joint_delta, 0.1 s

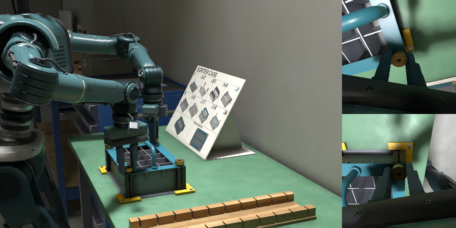R joints 58 81 -80 130 -108 77 118, 308 -317 89, 0 0 -100, -92 -40 0, 25. L joints 84 5 -102 87 -96 77 -117, 411 -53 90, 0 0 -100, 35 94 0, 25. Torso joints 478. Base. Camera 247 -1567 529, 14 96 -23, 99 -15 -3

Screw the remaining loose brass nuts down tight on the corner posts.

R483498517499499503759475 L505498493497505493238475 B500500500
